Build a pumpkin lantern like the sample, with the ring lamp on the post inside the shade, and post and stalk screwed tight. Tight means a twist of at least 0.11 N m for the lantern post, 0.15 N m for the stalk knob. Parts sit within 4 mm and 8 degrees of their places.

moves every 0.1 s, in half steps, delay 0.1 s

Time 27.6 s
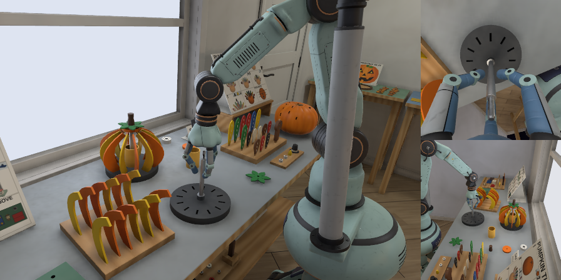C523 R499608446500600500599500486024t500480646i517510646m483510647e565489451

Rt500505500i496497500m505497500
Rt500505500i496497500m505497500
Rt500505500i496497500m505497500
Rt500499500i496497500m500500499
Rt500504498i495497497m507496496
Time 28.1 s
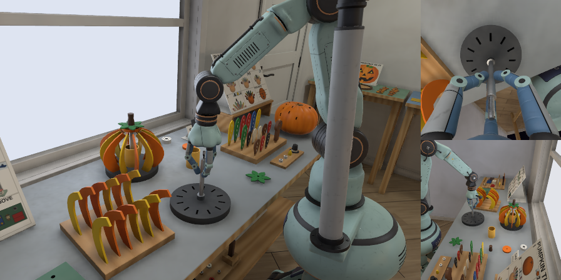C523 R499608446500600500599500486012t500486647i512507647m488507648e565489451

Rt500508496i491495494m512493493
hold
R500500500500524500500t500508496
R500500500500568500500
R500500502500598500500i491496495m510493494
R500500502500610500500i489496495m510492494
R500500500500612498500t500509496i488495494m512491493
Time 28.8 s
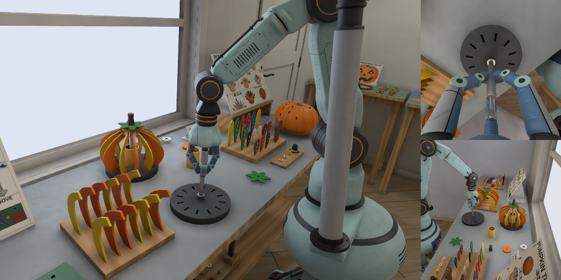C523 R499608446500600500584500446009t500488646i512506646m490507647e565489451

R500498500500608498500t500510495i487494493m513490492
R500498500502608498500i486494492
R502500500502608500500
R500500500500610500500
R500498500500612500500i486495493
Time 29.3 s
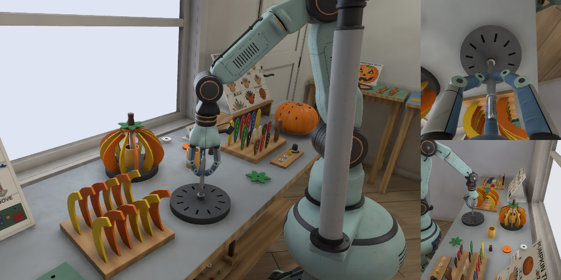C523 R499608446500600500496500400009t500488646i512506646m490507647e565489451

R500498500500612500500
R500500500500608500500
R500500500500608500500
R500498500500610498500
R500498500500608498500
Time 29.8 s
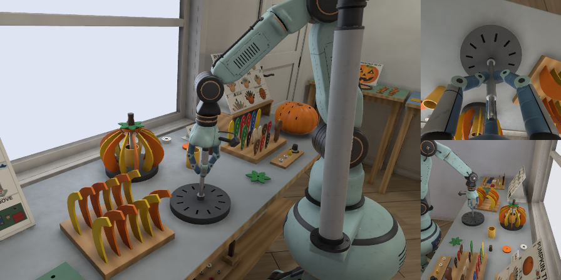C523 R499608446500600500412500453009t500488646i512506646m490506647e565489451

R500500498500610500500
R500500498500610500500
R500498500500610500500
R498498500500608500500i485496492m513489491
R498500500500610500500
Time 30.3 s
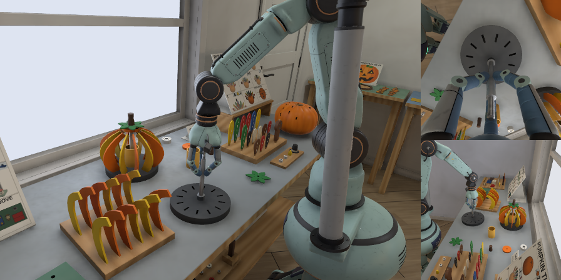C523 R499608446500600500414500552009t500488646i512506646m490506647e565489451

R500500500500610500500
R500498500500608500500
R500498500500610500500
R500500500500608500500
R500500500502610500500
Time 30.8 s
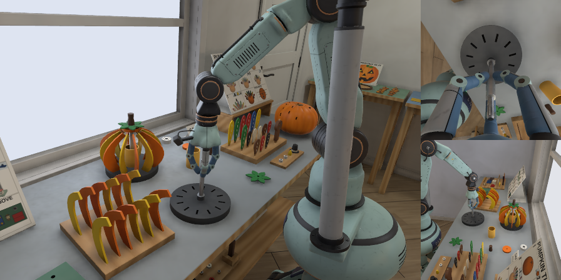C523 R499608446500600500501500600009t500488646i511506646m489506647e565489451

R500498500502610498500
R500498500500610500500
R500500502500608500500
R500498500500584500500t500505497i493498496m507495496
R500498500500540500500t500501500i500500501m501500500
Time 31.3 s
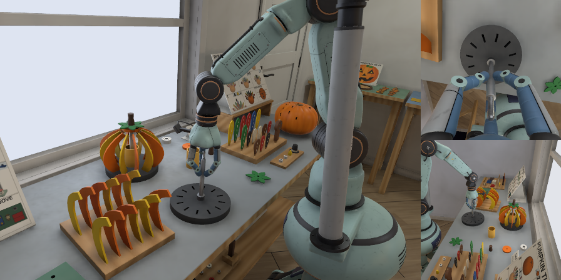C523 R499608446500600500587500550009t500488646i511506646m489506647e565489451

Rt500498500i502501500m498501500
Rt500496500i503502500m496502500
Rt500493499i506504499m493504499
Rt500493500i506504500
Rt500496500i503502500
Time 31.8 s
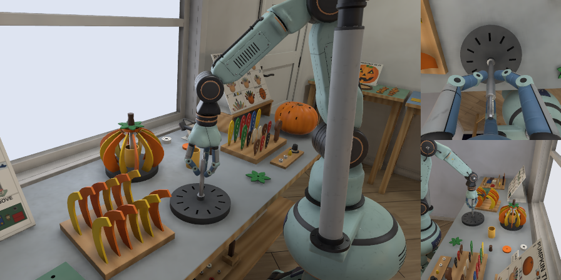C523 R499608446500600500594500534017t500484646i514508646m486508647e565489451

Rm499501500
R500500500500476500500
R500500500500432500500
R500500500500402500500
R500500500500390500500
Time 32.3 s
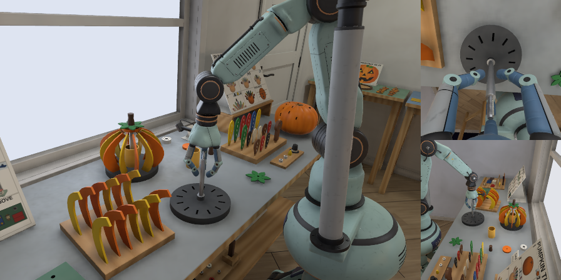C523 R499608446500600500584500555025t500479646i518510646m482511647e565489451

R500500500500390500500
R500500500500392500500
R500500500498392500500
R500500500498390500500
R498500500500392502500
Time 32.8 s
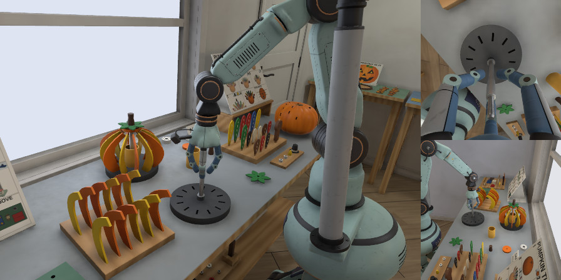C523 R499608446500600500495500600025t500479646i518510646m482511647e565489451

R500500500500390502500
R500500500500390500500
R500500502500390500500
R500502500500392500500
R500500500500390500500
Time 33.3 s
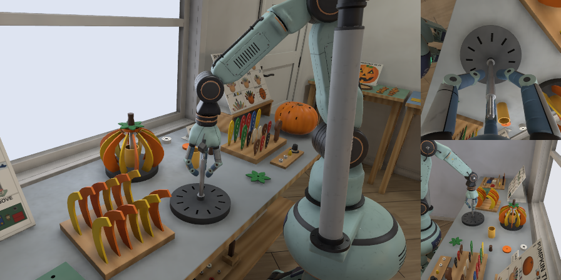C523 R499608446500600500412500548025t500479646i518510646m482511647e565489451

R500500500500388500500
R500500500500390500500
R500500500500392500500
R500500500500390500500
R500500500500392500500
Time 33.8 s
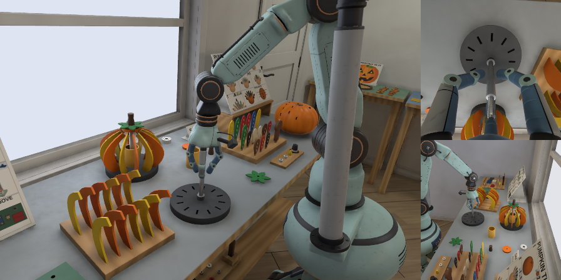C523 R499608446500600500415500448025t500479646i518510646m482511647e565489451

R500500500500390500500
R500500500500390500500
R500500500500390500500
R500500500500390500500
R500500500500390500500
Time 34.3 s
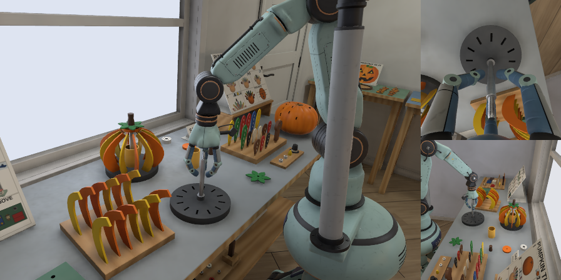C523 R499608446500600500500500400025t500479646i518510646m482511647e565489451

R500500500500392502500
R500500500500392502500
R500500500500390500500
R500500500500390500500
R500500500500414500500
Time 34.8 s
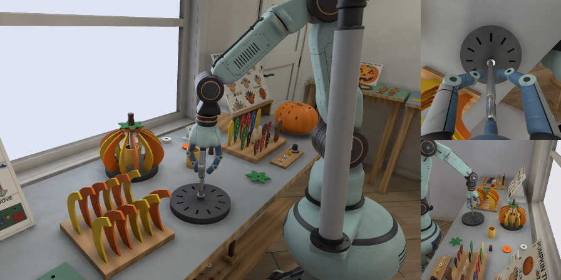C523 R499608446500600500586500449025t500479646i518510646m482511647e565489451

R500500500500460500500
hold
hold
Rt500505500i497498500m504497500
hold
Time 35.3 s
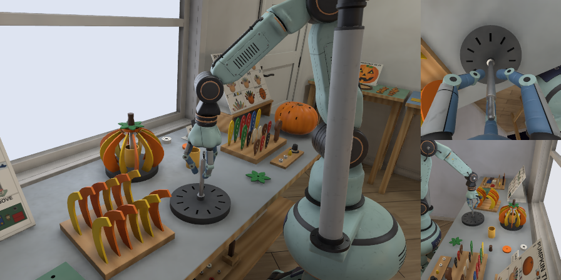C523 R499608446500600500599500486025t500480646i518510646m482510647e565489451

Rt500505500i497498500m504497500
Rt500505500i496498500m505497500
Rt500505500
Rt500505500i496498500m505498500
Rt500499500i496498501m501500500
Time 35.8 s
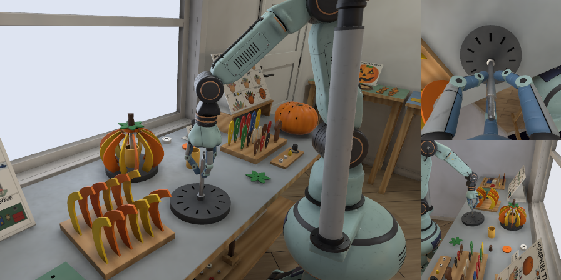C523 R499608446500600500599500485012t500487647i513507646m488507647e565489451

Rt500502499i499500500m502499499
Rt500506497i495497497m507495496
Rt500511495i490495493m512493493
R500500500500508500500t500509496i491495495
R500500500500546500500
R500500500500586500500i492495495
R500500500500604500500i490495495m510492494
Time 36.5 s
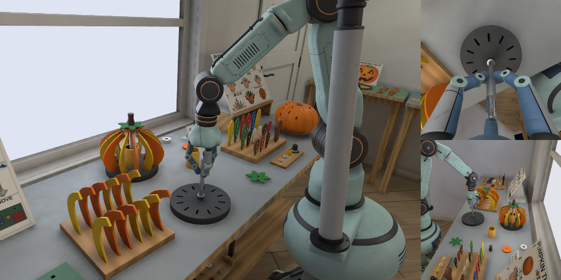C523 R499608446500600500596500471009t500488647i512506646m489507647e565489451

R500500500500608500500t500510495i489495493m511491493
R500500500500610500500t500511495i487495493m512490493
R500500500500610498500t500511494i486495492m512489492
R500498500500610498500
R500498500500610500500
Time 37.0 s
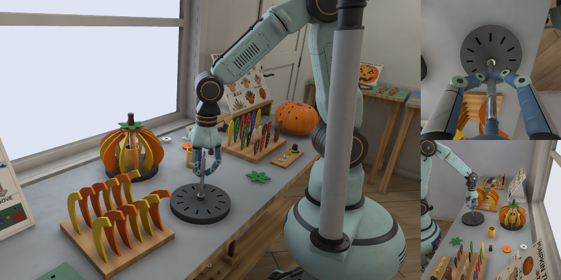C523 R499608446500600500526500403009t500488647i512505646m490507647e564489451

R500500500500610500500
R500500500500610500500
R500498498500608500500
R500498498500610500500
R500500500500610498500
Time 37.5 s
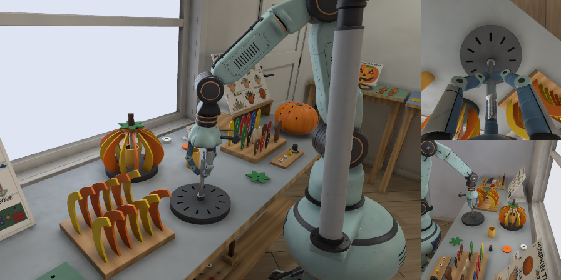C523 R499609446500600500430500429009t500488646i512505646m490507647e565489451

R500500500500610498500
R498498500500610500500i486496493m511488492
R498498500500610500500
R500500500500610500500
R500500500500610500500
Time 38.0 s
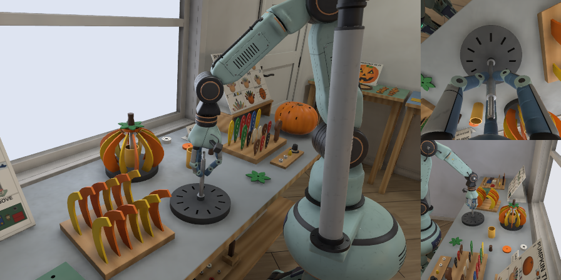C523 R499609446500600500403500524009t500488646i512505646m490506647e564489451

R498498500500610500500
R498498500500610500500
R500500500500610500500
R500500500500610500500
R500498500500610500500
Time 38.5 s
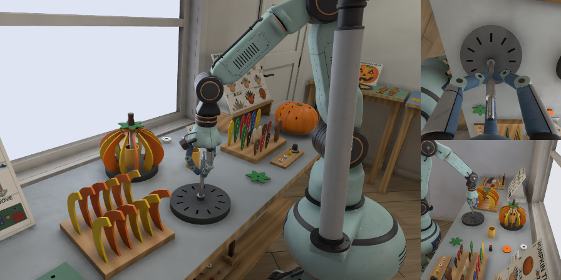C523 R499609446500600500470500595009t500488646i511506646m489506647e564489451

R500498500500608500500
R500500500500610500500
R500500500502610498500
R500498500502610498500
R500498500500602500500t500509496i490496495m509492494
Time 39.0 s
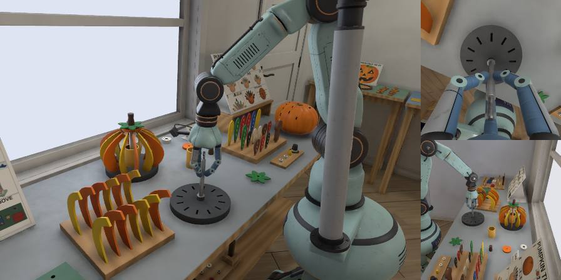C523 R499609446500600500567500574009t500488646i511506646m489505647e564489451

R500498500500564502500t500503499i497499498m503497498
R500498500500522500500t500499500i501500500m499500500
Rt500497500i503502500m497501500
R500500500t500495500i504502500m496502500
Rt500492499i507504500m493504499
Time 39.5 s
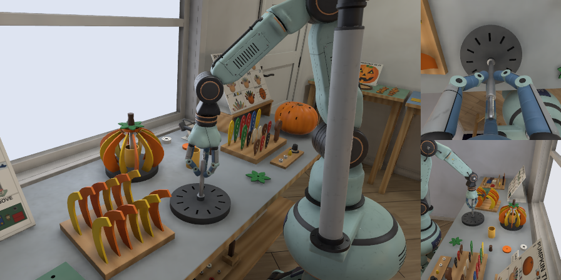C523 R499609446500600500594500534013t500486647i513507646m487507647e564489451

Rt500494500i504503501m495504500
hold
R500500500500492500500m499501500
R500500500500456500500
R500500500500418500500
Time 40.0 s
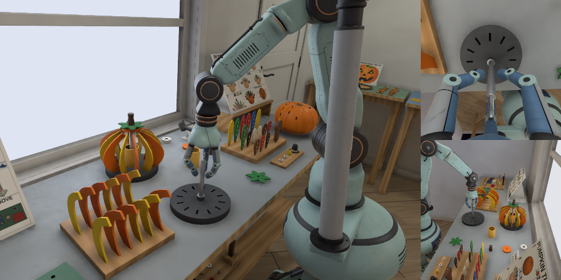C523 R499609446500600500593500536026t500479647i518511647m482511647e564489451

R500498500500398500500
R500498500500394502500
R500498500500394502500
R500500500500394500500
R500500500500394500500i501500500
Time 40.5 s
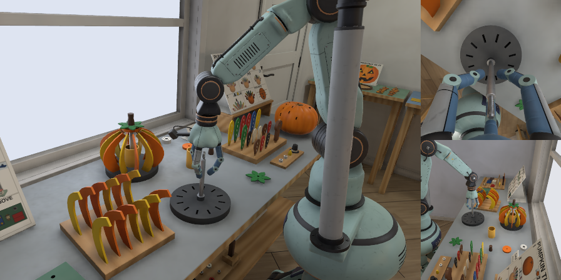C523 R499608446500600500530500595026t500479647i518511647m482510646e565489451

R500500502498394500500
R500498502498394500500
R500498500500396500500
R500498498500396500500
R500500500500396500500
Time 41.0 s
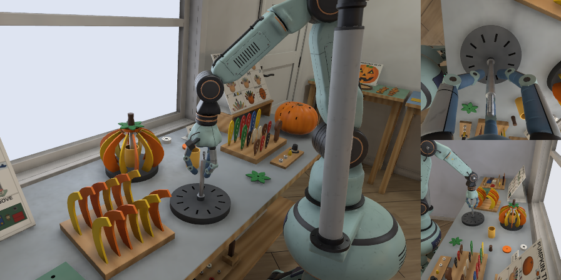C523 R499608446500600500435500576027t500479647i519511647m482510646e565489451

R500500500500392500500
R500498500500394500500
R498498500500396500500
R500500500500394500500
R500500500500394500500
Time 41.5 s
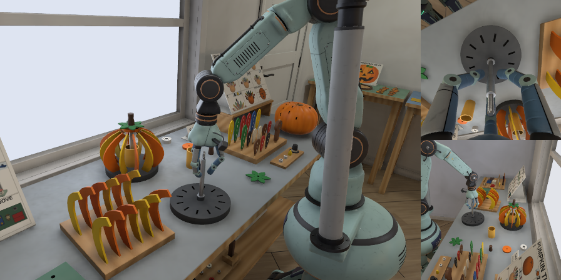C523 R499608446500600500401500487027t500479647i519511647m482510646e565489451

R500500500500396500500
R500500500500396500500
R500500500498400500500
R500500500498438500500
R500500500500480500500
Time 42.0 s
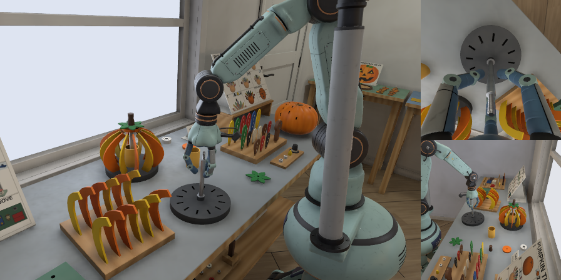C523 R499608446500600500456500410027t500479647i519511647m482510646e565489451

hold
hold
hold
Rt500505500i495497500m504498500
hold
Rt500505500i495497500m504498500
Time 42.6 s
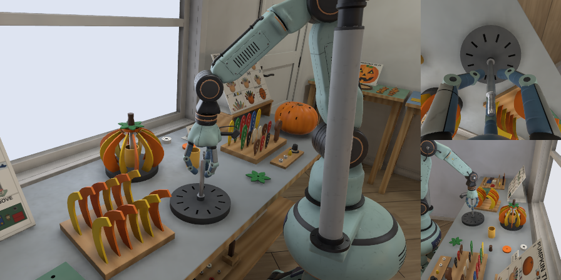C523 R499608446500600500464500407025t500480647i518510647m482510646e565489451

Rt500505500i495497500m504498500
Rt500505500i495497500m504498500
Rt500505500i495497500m504498500
Rt500501500i499499499m504497500
Rt500502499i497498498m501499499
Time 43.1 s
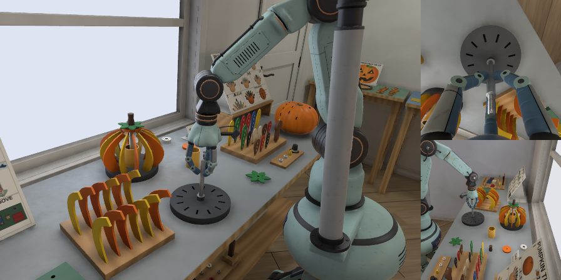C523 R499608446500600500464500407012t500487647i512507648m488507647e565489451

R500500500t500510495i486492492m511494494
Rt500519490i477486485m520489486
R500500500500502502500t500518490i477487485
R500498500500510502500
R500498498500522500500m519489487
R500498498500536500500
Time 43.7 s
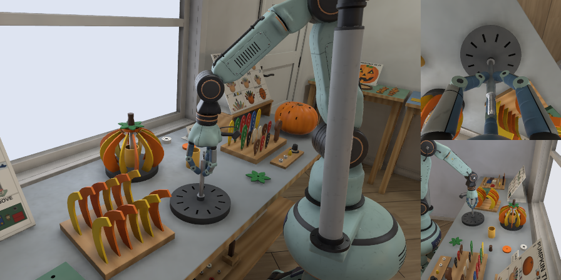C523 R499608446500600500459500409008t500488647i510506647m490506646e565489451

R500498500500544500500
R500498500500552500500t500519489i476485483m522487485
R500498500500560500500t500517491i479487486m519489487
R500498500500564500500
R500498500500564500500i479487485
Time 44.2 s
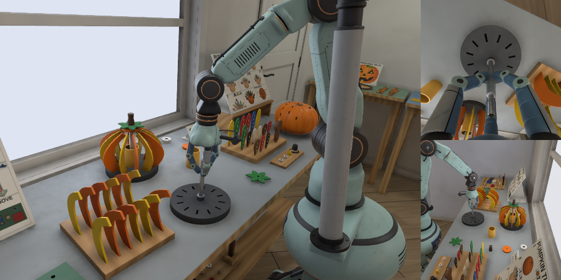C523 R499608446500600500421500438008t500488647i510506647m490506646e565489451

R500498500500562500500
R500498500500564500500
R500498500500564500500
R500498500500562500500
R500498500500562500500
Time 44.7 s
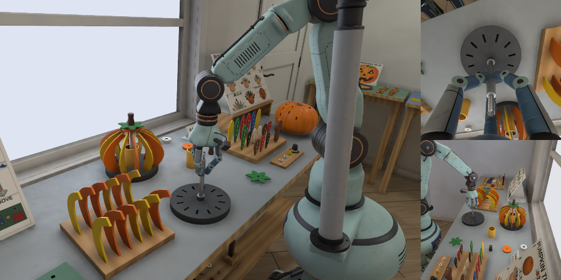C523 R499608446500600500400500494008t500488647i510506647m490506646e565489451

R500498500500562500500
R500498500500556500500
R500498500500546500500
R500498500500536500500
R500498500500526500500
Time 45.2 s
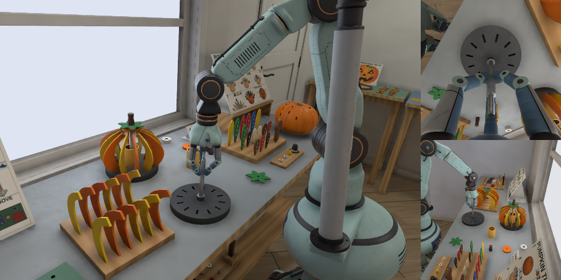C523 R499608446500600500410500543008t500488647i510506647m490506646e565489451

R500498500500522500500
R500498500500520500500
R500498500500520500500
R500498500500520500500
R500498500500520500500
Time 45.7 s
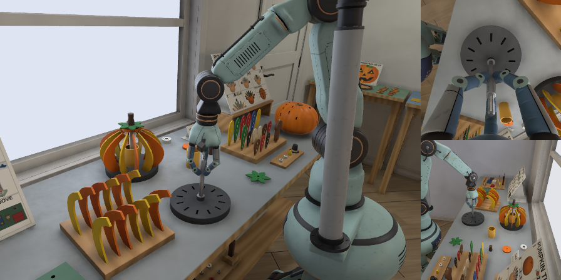C523 R499608446500600500421500561008t500488647i511506647m490507646e565489451

R500498500500520500500
R500498500500518500500
R500498500500518500500t500517490m518486487
R500498500500520500500
R500498500500520500500i477489485
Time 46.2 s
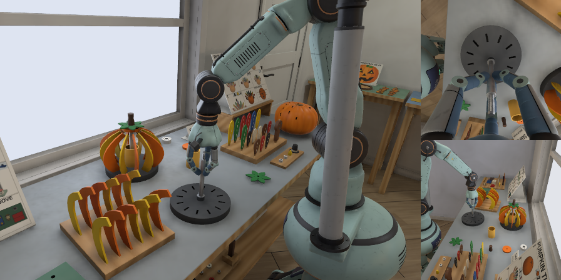C523 R499608446500600500433500574008t500488647i511505647m491508646e565489451

R500498500500520500500
R500498500500520500500t500519489i475489483m518484485
R500498500500520500500t500521488i472488481m520482483
R500498498500520500500t500523485i469487477m523481480
R500498498500520500500m523480480
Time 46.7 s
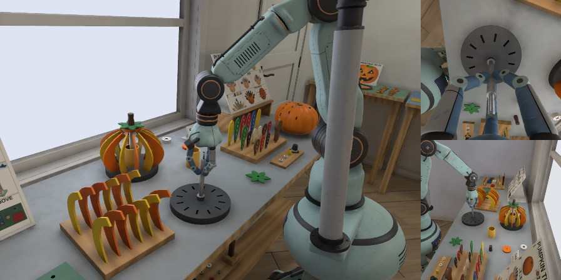C523 R499608446500600500448500585008t500489647i512504647m491508646e565489451

R498498500500520500500
R498498500500520500500
R498498500500520500500
R498498500500520500500t501523486i468488477m522479480
R498498500500520500500
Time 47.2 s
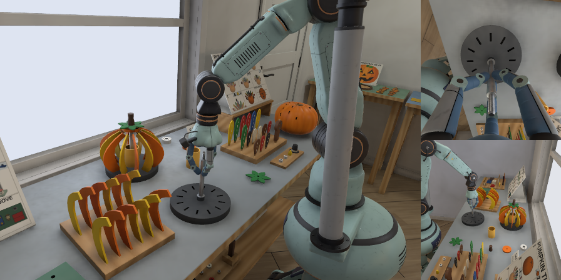C523 R499608446500600500465500594007t500489646i512503647m492508646e565489451

R498498500500522500500t501523486i467490477m521478480
R498498500500520500500
R498498500500520500500
R498498500502520500500
R498498500502522500500t501523486i466491477m520477480
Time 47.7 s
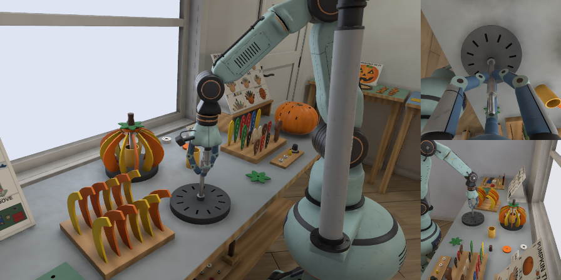C523 R499608446500600500483500598007t500489646i512503647m492508645e565489451

R498498500500522500500t501523486i466492477
R498498500500520500500t501523486m519476480
R498498500500520500500t501523486i465493477
R498498500500520500500t501523486m519475480
R498498500500520500500t502522486
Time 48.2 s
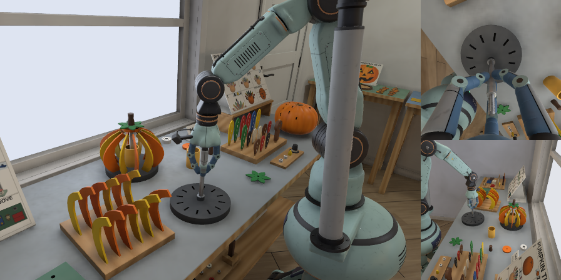C523 R499608446500600500501500600007t500489646i512503647m492508646e565489451

R498498500500522500500t502523486i465494477
R498498500500522500500t502523486i465494477m519474480
R500498500500520500500t502523486i465495477m519473479
R500498500500520500500t502522486i465496477
R500498500500522500500t502522486m518472479
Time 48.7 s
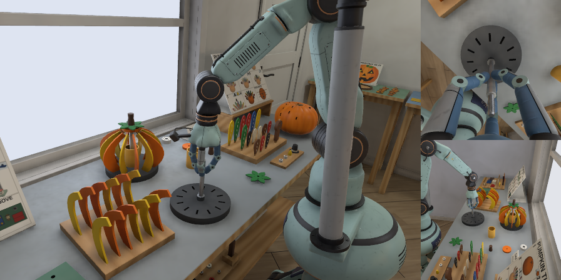C523 R499608446500600500520500598007t500489646i512502647m492509646e565489451

R500498500500522500500t502522486i464497477m517471479
R500498500500520500500t502522486
R500498500500520500500t502522486m517470479
Rt502523486i464498477m517469478
Rt502523486i465499478m517468478
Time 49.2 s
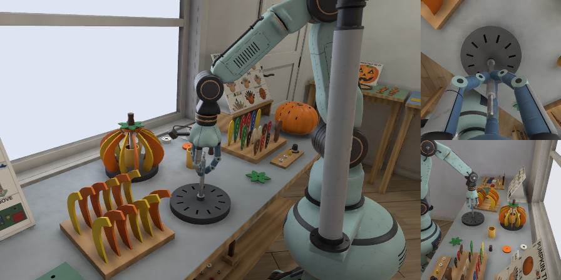C523 R499608446500600500537500593007t500489646i510502646m492510646e565489451

R502498500500502500500t502523486i465500478
Rt502523486m517468477
Rt502517490i472498483m515475483
Rt501506497i491499496m506493496
Rt500499500i501501500m499500500
Rt500497500i503502500m497501500
Rt500495500i504503500m495501500
R502500500t500491499i507508499m490501500
Rt500493500i507509500m492500501
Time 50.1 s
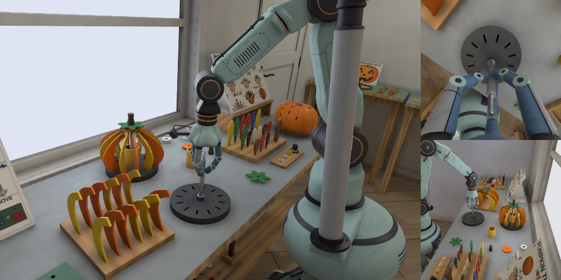C523 R499608446500600500538500593014t500486646i514503647m489512646e565489451

Ri504506500
R500496500m498499500
R500478500i499500500
R500458500i499500500m500499500
R502444500
